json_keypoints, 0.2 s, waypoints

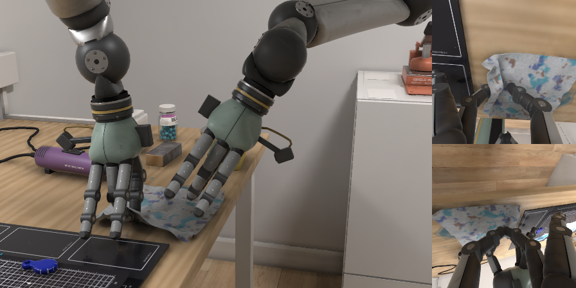R 276 301 60, 16 52 -84, -78 59 21, 0, tips 0 -6 144, 23 88 140, 0 4 147, -23 88 140. L 341 381 22, -9 -9 -99, 71 -71 0, 8, tips 0 14 145, 23 -101 131, 0 -12 147, -23 -100 131. Camera -371 639 366, 82 -48 -31, -50 -86 -1
{"right": {"points": [256.8, 238.9, 160.9, 283.9, 295.3, 58.0, 268.3, 307.1, 62.3], "thumb": [0.0, -6.0, 144.5], "index": [23.0, 88.4, 140.3], "middle": [0.0, 3.7, 146.9], "ring": [-23.0, 88.2, 140.4]}, "left": {"points": [351.3, 391.6, 140.8, 350.6, 371.3, 21.7, 330.8, 391.2, 21.8], "thumb": [0.0, 13.6, 144.9], "index": [23.0, -100.6, 131.0], "middle": [0.0, -12.1, 146.7], "ring": [-23.0, -100.0, 131.5]}}

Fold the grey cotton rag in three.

{"right": {"thumb": [0.0, 6.5, 138.4], "index": [23.0, 92.8, 137.0], "middle": [0.0, -16.5, 135.8], "ring": [-23.0, 93.0, 136.7]}, "left": {"points": [350.8, 393.2, 140.9, 351.3, 373.7, 21.6, 331.3, 393.9, 21.7], "thumb": [0.0, 13.4, 145.4], "index": [23.0, -103.6, 128.0], "middle": [0.0, -11.8, 147.0], "ring": [-23.0, -103.3, 128.3]}}
